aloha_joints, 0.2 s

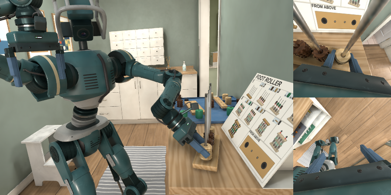R joints 17 120 20 122 -44 102 -142, 259 -326 345, 0 0 -100, 0 -100 0, 110. L joints 77 7 -95 79 -149 82 94, 603 5 55, 71 17 -68, 24 -97 0, 41. Torso joints 402. Base. Camera 807 -593 408, -57 78 -25, 81 58 -7
[1.348, 0.123, -1.659, 1.379, -2.597, 1.428, 1.649, 0.37, 0.289, 2.093, 0.347, 2.131, -0.776, 1.784, -2.475, 1.00, 0.402, 0.000, 0.000, 0.000]

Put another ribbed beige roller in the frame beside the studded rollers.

[1.343, 0.121, -1.662, 1.374, -2.601, 1.423, 1.651, 0.28, 0.289, 2.093, 0.346, 2.131, -0.776, 1.784, -2.475, 1.00, 0.402, 0.000, 0.000, 0.000]
